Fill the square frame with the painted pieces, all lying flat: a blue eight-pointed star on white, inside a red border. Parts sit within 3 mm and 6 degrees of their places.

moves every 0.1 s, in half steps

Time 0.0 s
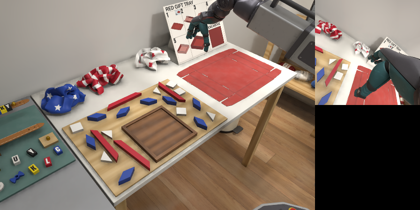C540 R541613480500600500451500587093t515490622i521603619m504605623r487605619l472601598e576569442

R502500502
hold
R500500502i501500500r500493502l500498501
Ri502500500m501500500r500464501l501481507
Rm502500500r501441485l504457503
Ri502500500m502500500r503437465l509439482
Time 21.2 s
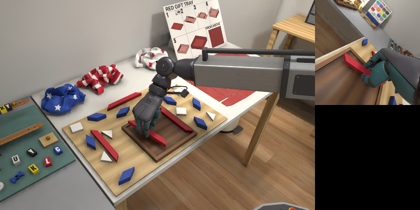C540 R496664405498600497438496421015t515531622i524561623m506561623r492528565l483531557e533609421

R500516502
R500514502
R502508502500508500500
R502504500500516500500t500508498i499496499m500496498
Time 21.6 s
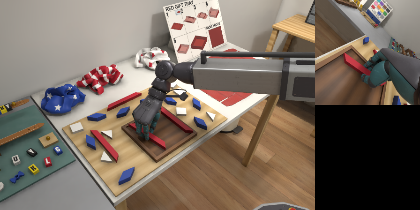C540 R496667405500600497437497422015t515531622i524561623m506561623r492528565l483531557e534611421

R502500500500524500500t500503500i500499500m500499500r500500499
R502500500500526500500t500499500i500501500m500501500r499500500
R502500502502518502500r499500500
R504500504t500500499i500501500r500500499
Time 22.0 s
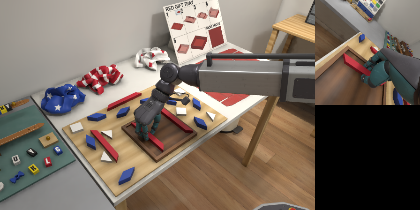C540 R496668405499600497425498434018t515529622i524562623m506563623r492528565l483531557e538611418

R504498504495502509500t500499499i500501500m500501499r501500500
R505496506488500517500t500497500i500503500m500503500
R505494506482500522500t500496500i500504500m500504500
R505494506482500522500t500498500
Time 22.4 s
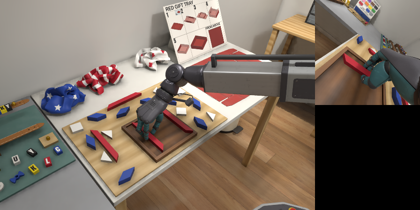C540 R497667405491599492425488435022t515528622i524564623m506564622r493528566l483531557e543614421

R496498498487500513500t501500500i500503500m500503500r499501504l500500506
R489500491i500502500r499501506l500500505
R482500486t500501500r499500506l499501509
R482500486r500500505
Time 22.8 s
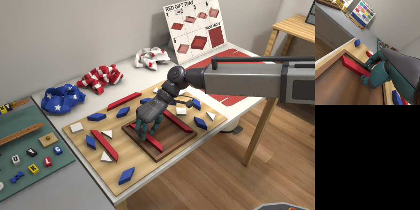C540 R495667403483597485426477437026t515526622i524568623m506568623r492529571l483531562e543616421

R485500488t500501500r500501503l500501506
R487498489r500501502
R491498493r500501501
R495500494r500501501
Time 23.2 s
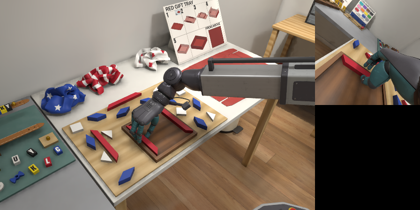C540 R492667400483597485426478437026t515527622i524568623m506568623r492530575l482532568e540616419

R498500498
hold
R502500504
R507500507t500502500
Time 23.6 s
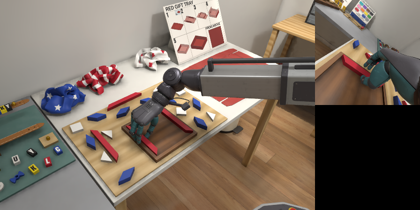C540 R492667400483597485426477437027t515526622i524568623m506568623r492531576l482532568e540616419

hold
Rl500500501
Rr499500501l500500502
Rl500501502
R502498502t500499500
R504490504
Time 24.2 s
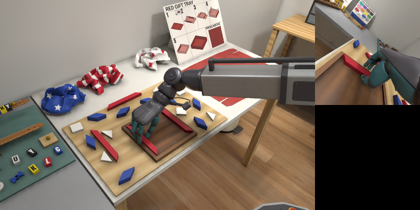C540 R492666401483597485426477437025t515527622i524568623m506568623r491531578l482532570e540617419

R505482506
R505476506
R500474502t500499500i500501500m500501500
R488480499502500500500
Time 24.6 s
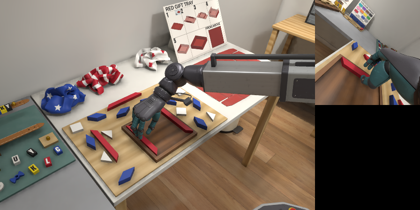C540 R493662401483597485426477437026t515527622i524568623m506568623r491531578l482532570e541613419

R473486495504500498500
R453488491505500493500
R434486487507502491500
R420492482509502489500
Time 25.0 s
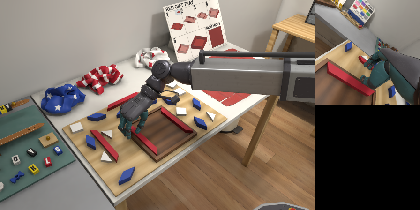C540 R481659399489599490425485436028t515526622i524569623m506569623r491531578l482532570e531609416

R414500481511502489500
R409510479511502489500
R416518481509500489500
R442516488505500493500
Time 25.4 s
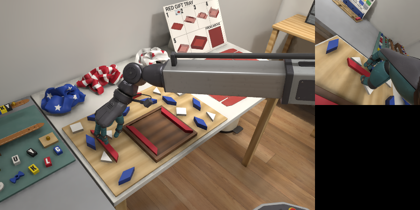C540 R465662395497600496424495436028t515526622i524569623m506569623r491531578l482532570e509608410

R473508495504502498500
R494502499
R500500500
hold
hold
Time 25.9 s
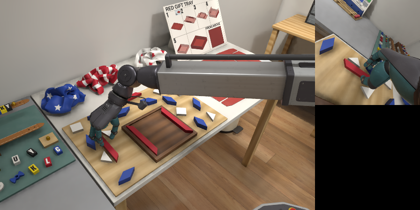C540 R461663394498600498423497436028t515526622i524569623m506569623r491531578l482532570e505608409

hold
R500504504
R498508504500498500500
R498512504
R500516502
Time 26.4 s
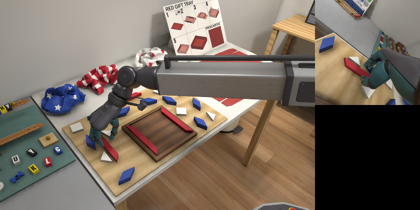C540 R461664394498600498423497436028t515526622i524569623m506569623r491531578l482532570e504610409

R502518502
R500518502
R500514502
R500508502
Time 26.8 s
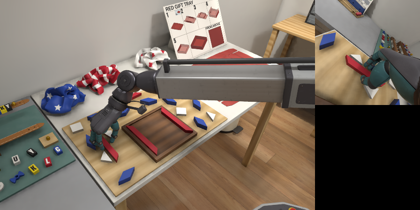C540 R461668394498600498424497436028t515526622i524569623m506569623r491531578l482532570e504613409

hold
Rt500502500i500499500m500499500
Rt500505500i500496500m500496500
Rt500505500
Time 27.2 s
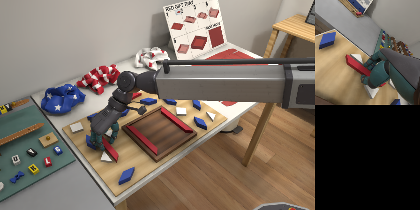C540 R461669394498600498424497436023t515529622i524567623m506567623r491531578l482532570e504613409

Rt500505500i500496500m500496500
Rt500504500i500495500m500496500
Rt500504500m500496500
Rt500500499i500499500m501500500
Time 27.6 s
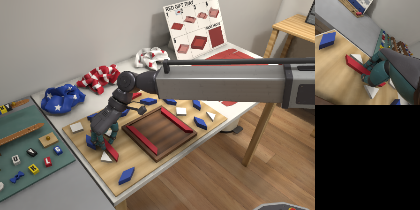C540 R461669394498600498423497436017t515531622i524563623m506564623r491531578l482532570e504613409

R502500502t501505498i499499500m500499499
Rt501510496i499496499m500497498r500499496l501499497
Rt501513496i499495499m499494498l502499496
Rr501499496
R500498502i499494499r501499496l502500496
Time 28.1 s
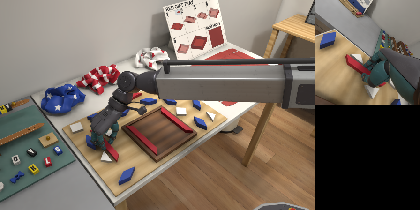C540 R461669394498600498423497436015t515533621i523564623m506564623r491530575l483531566e504614409

R500488502t501510497m500494498r500499496l501500496
R500476502r500499496
R502466502r500499496l501499496
R502464504500502500500t501511496r500499496l501500496
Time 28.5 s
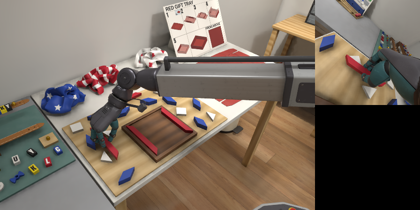C540 R461665394498600498423497436015t515533622i523563623m506563623r492529571l483531562e505610409

R507472509500510500500
R516482518498522500500r500499496l500500497
R530482533498542500500
R543476548500560500500
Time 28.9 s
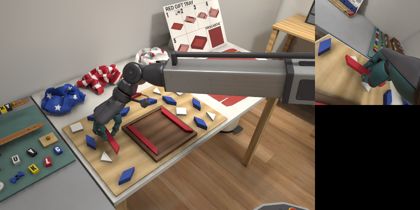C540 R463661396498600498417497445015t515533622i523563623m506563623r492528567l484531558e511606409

R552474557502572500500i500495499r500500497
R555478561502578500500
R555486561500578500500
R555494561500578500500
